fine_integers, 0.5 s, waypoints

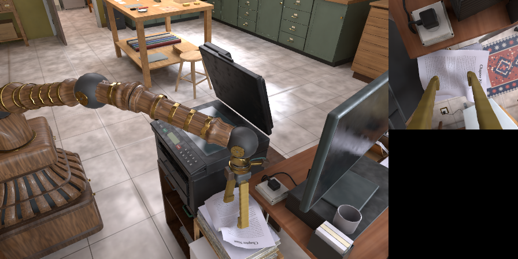R 737 -988 752, 0 0 -100, -18 -98 0, 97. Camera 311 -1480 1585, 38 71 -59, 87 -49 -3
73722,-98761,75158,-31282,2845,-22,9743

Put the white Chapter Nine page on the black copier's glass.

74315,-96926,75371,-31262,3261,-44,14000
